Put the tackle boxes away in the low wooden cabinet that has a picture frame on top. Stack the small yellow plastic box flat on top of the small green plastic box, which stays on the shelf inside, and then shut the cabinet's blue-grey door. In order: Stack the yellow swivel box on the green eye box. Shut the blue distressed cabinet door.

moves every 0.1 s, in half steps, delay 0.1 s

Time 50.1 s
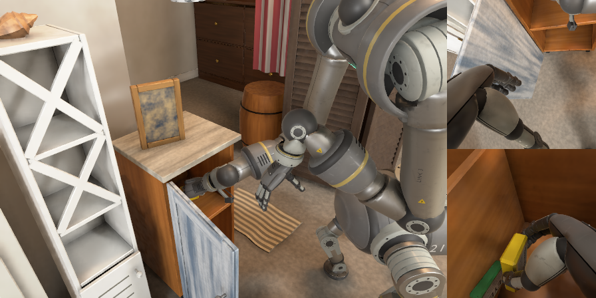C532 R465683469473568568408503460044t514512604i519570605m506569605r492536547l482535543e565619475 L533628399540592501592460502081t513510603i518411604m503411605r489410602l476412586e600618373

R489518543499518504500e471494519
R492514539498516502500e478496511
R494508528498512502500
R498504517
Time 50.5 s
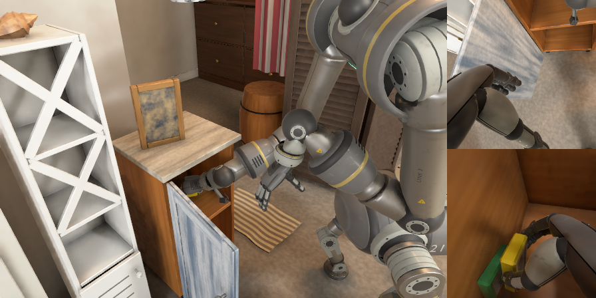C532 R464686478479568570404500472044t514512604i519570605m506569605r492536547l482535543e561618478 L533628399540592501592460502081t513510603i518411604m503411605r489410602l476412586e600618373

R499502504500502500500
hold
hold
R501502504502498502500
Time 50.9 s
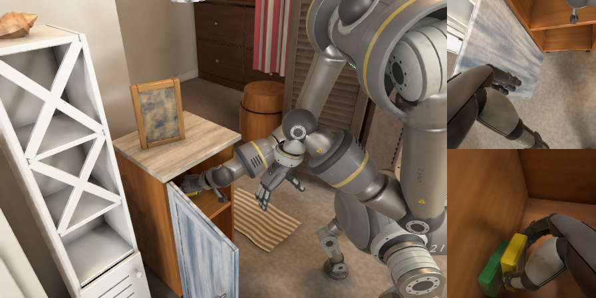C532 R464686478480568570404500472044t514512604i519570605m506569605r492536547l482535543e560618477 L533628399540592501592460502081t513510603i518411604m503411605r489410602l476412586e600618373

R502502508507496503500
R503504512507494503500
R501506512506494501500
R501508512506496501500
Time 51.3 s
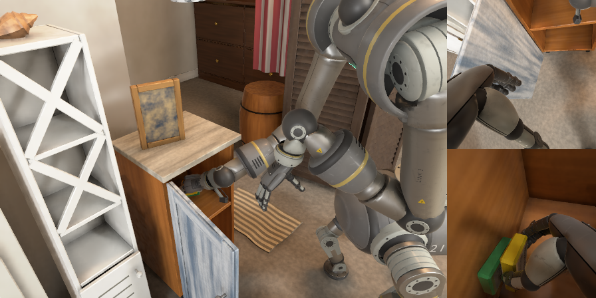C532 R464687481476565573405500469044t514512604i519570605m506569605r492536547l482535543e560618479 L533628399540592501592460502081t513510603i518411604m503411605r489410602l476412586e600618373

R500508510507496503500
R502512508507496503500
R501514506t500518497i500494500m499487498
R501510504502498500500t500506499i500498500m500495499
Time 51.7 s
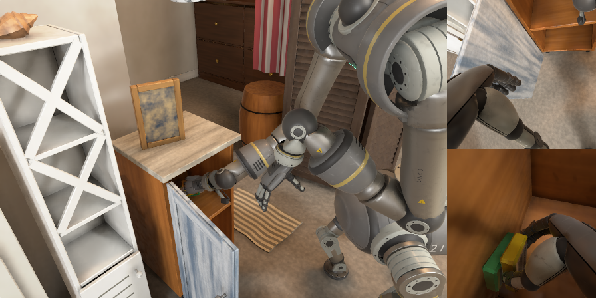C532 R464689483473561575406500467045t513512604i519570605m505569606r492536547l482535543e559618479 L533628399540592501592460502081t513510603i518411604m503411605r489410602l476412586e600618373

Rt501500500i501500500m501500500
Rt501500500i501501500m501501500
Rt501500500i501502500m500501500
Rm500501500
Rt500498500i501504500m500503500
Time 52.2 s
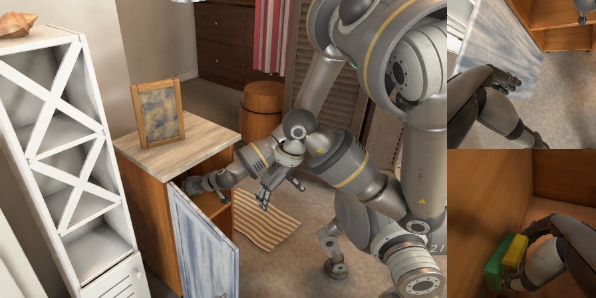C532 R464689483473561575406500466048t514510604i518571605m506571606r492536547l482535543e559618479 L533628399540592501592460502081t513510603i518411604m503411605r489410602l476412586e600618373

Rt500492500i502509500m500506500r500500501l500499502
Rt499488500i502514500m500509500r500497503l500498503
Ri503515499r500498505l500498505
Rt499496500i504513498r500499503l500500503
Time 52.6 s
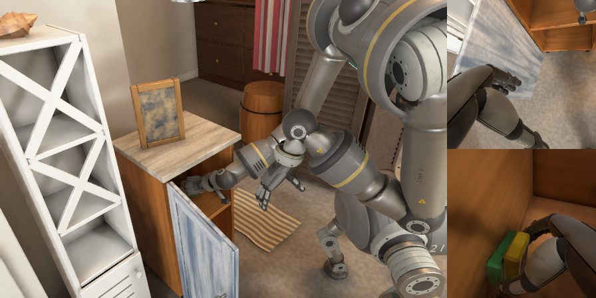C532 R464689483473561575406500466069t513499604i518583605m506579606r492534550l482533546e559618479 L533628399540592501592460502081t513510603i518411604m503411605r489410602l476412586e600618373

Ri504508498m499501499r500500502l500500502
Ri504504499r500500502l501500501
Ri503501500l501500501
Ri503499500r500500502l500500501
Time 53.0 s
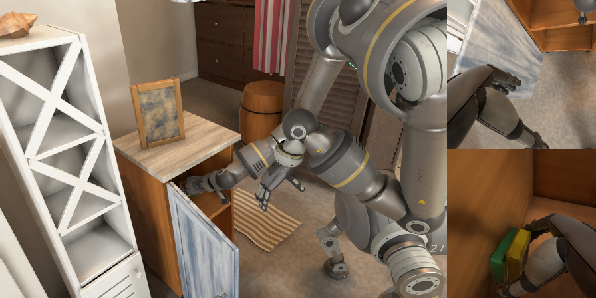C532 R464689483473561575406500466074t512499604i520590604m505580605r492534553l482533548e559618479 L533628399540592501592460502081t513510603i518411604m503411605r489410602l476412586e600618373

Ri502497500r500500502l500500501
Ri502496500
R501502496t500497500i502499501m500503500
R501496485500496500500t500494500i502502500m500506500r500500501l500500501
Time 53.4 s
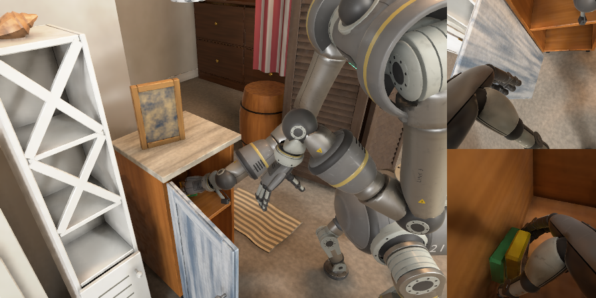C532 R464689483473561575406500466074t512498604i521588604m505581605r492534555l482533549e559618479 L533628399540592501592460502081t513510603i518411604m503411605r489410602l476412586e600618373

R504488472498488502500t500491499m500509500
R507474457498480502500
R512462444500474502500i499501500
R524452433500470502500i498501500
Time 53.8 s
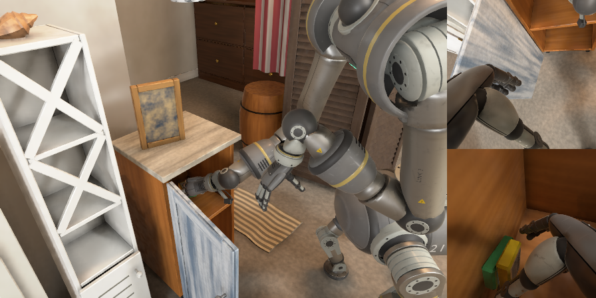C532 R465684474462561570411498454080t512490603i522588605m505589605r492534556l482533550e565618481 L533628399540592501592460502081t513510603i518411604m503411605r489410602l476412586e600618373

R538444430500466502500
R549438434500464502500
R558436438500468502500e549488553
R561434443502472502500
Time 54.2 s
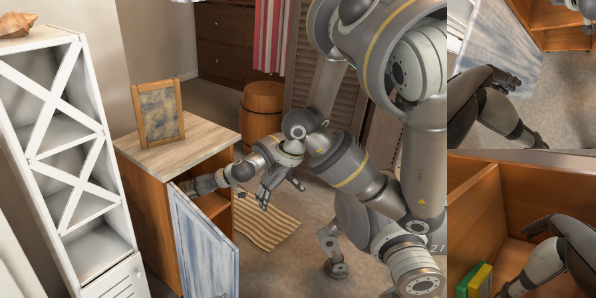C532 R475671459445560558426497433080t512489603i520588605m505590605r492534556l482533550e576617490 L533628399540592501592460502081t513510603i518411604m503411605r489410602l476412586e600618373

R562432445502476502500
R558426448503482503500
R553420451503486503500
R545416455501490504500
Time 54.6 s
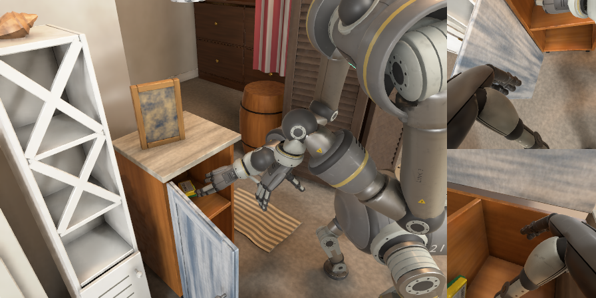C532 R487654447436558551437498422080t512489603i520588605m505590605r492534556l482533550e584615497 L533628399540592501592460502081t513510603i518411604m503411605r489410602l476412586e600618373

R540412458501494506500e516496507
R537406463501496506500e511498502
R532402468501496506500e507500494
R525404474501496506500e500504490
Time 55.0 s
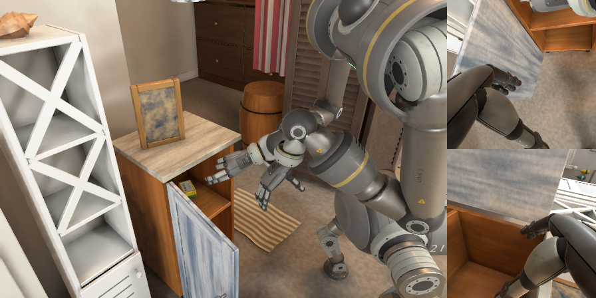C532 R495634438431555548440496420080t512489603i520588605m505590605r492534556l482533550e587614497 L533628399540592501592460502081t513510603i518411604m503411605r489410602l476412586e600618373

R518410480501498504500e493506489
R512428489
R509446494500498502500
R503472497
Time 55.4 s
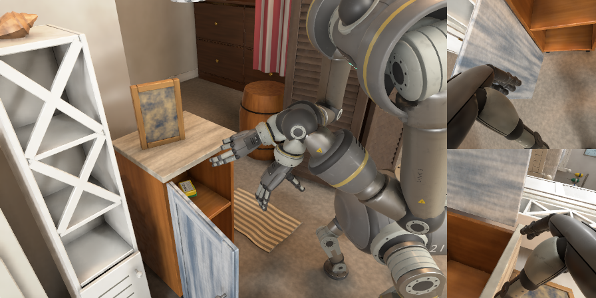C532 R498618435429553547442495419080t512489603i520588605m505590605r492534556l482533550e586615495 L533628399540592501592460502081t513510603i518411604m503411605r489410602l476412586e600618373

R500492500
hold
hold
L492508493503506503500t500497501i500503501m500503500r500504500l500502501
L484514485508512507500t500494501i500507501m500507500r500507500l500505503e499500459
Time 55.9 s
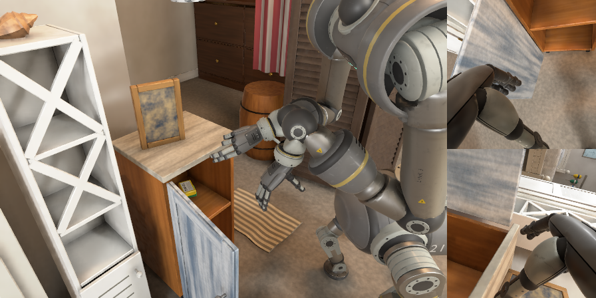C532 R498617435429553547442495419080t512489603i520588605m505590605r492534556l482533550e585615495 L533628399540592501592460502081t513510603i518411604m503411605r489410602l476412586e600618373

L477520479512518510500t500490501i500510501m500510500r500510500l500507504e496500429
L472522476515522513500t500489500i500510500m500511500r500510500l500507503e495496413
L472520474516524515500t500489500i500510500m500511500r500510500l501508503e496490411
L472516474518526516500t500490500i500510500m500511500r500510500l501508502e503486421
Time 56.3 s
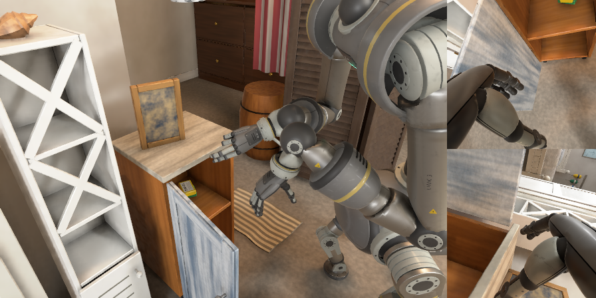C532 R498617435429553547442495419080t512489603i520588605m505590605r492534556l482533550e586615495 L528632395533594504594468485063t513499605i518423605m503422605r490422602l476421590e599617355

L472510476518526518500t500489500i500510500m500511500r500511500l500509501
L472504477518526518500t500489500i500510500m500511500r500511500l500510501
L473496481518524518500t500489500i500511500m500511500r500511500l500510500
L474492483520524518500t500490500i500511500m500511500r500511500l500511500
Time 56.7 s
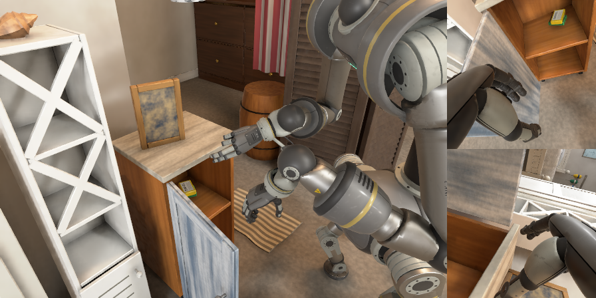C532 R498617435429553547442495419080t512489603i520588605m505590605r492534556l482533550e585615495 L521634390522597512592484463037t513486605i518436606m503436605r490436602l477433592e600614343

L474484485520524518500t500490500i500506500r500511500l500511500
L474478485520522518500t500497500i500506500m500505500r500505500l500505500
L475470487521522520500t500496500i500505500m500504500r500504500l500505500
L475464489521522520500t500497499i500503499m500501499
